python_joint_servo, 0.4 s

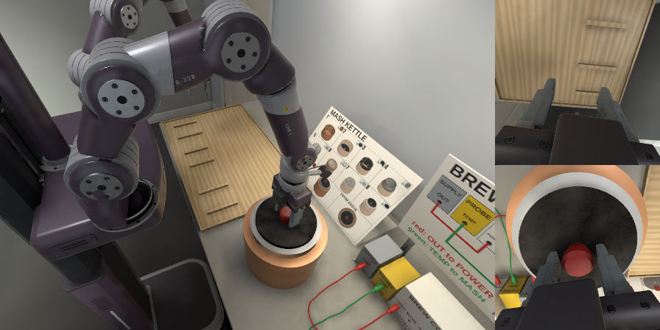R joints 8 27 36 95 0 22 164, 422 -240 220, 0 0 -100, -13 99 0, 51. L joints 37 44 7 104 0 25 -132, 380 434 232, 0 0 -100, -100 8 0, 60. Torso joints 928. Base. Camera 151 -585 819, 29 65 -70, 91 -40 0
right.servo_j([0.145, 0.478, 0.627, 1.654, 0.009, 0.381, 2.857])
right.gripper.move(0.051)
left.servo_j([0.654, 0.773, 0.120, 1.814, -0.006, 0.434, -2.304])
left.gripper.move(0.060)
torso.move(0.928)
base.move(0.000, 0.000, 0.000)

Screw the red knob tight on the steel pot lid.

right.servo_j([0.143, 0.476, 0.626, 1.654, 0.003, 0.388, 2.333])
right.gripper.move(0.049)
left.servo_j([0.654, 0.772, 0.121, 1.815, -0.006, 0.433, -2.305])
